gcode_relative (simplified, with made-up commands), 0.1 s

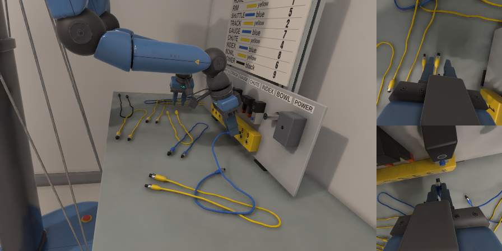R 578 -188 93, 45 0 -89, -1 -100 0, 13. L 492 190 62, 3 42 -91, 100 -8 0, 28. Base. Camera 241 -778 362, 28 88 -38, 96 -26 12

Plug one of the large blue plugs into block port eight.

T1 G91 G1 X-0.7 Y-1.8 Z2.9 A0.0 B0.0 C0.0 S0.1
